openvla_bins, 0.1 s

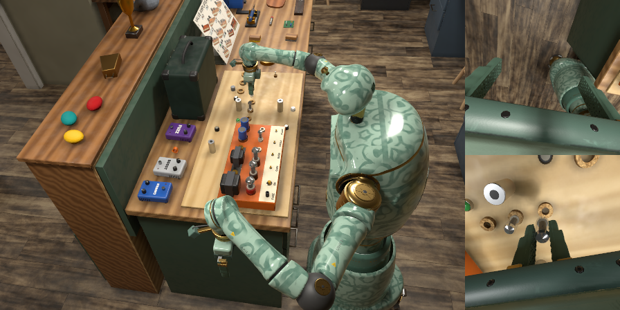R 90 -306 1895, 8 68 73, 19 -73 66, 19. L -9 286 1155, 8 68 73, 17 -73 66, 110. Base. Camera 2079, -8 -68 -73

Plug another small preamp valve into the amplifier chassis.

130 134 111 128 124 125 21 128 128 128 128 128 128 255 128 128 128
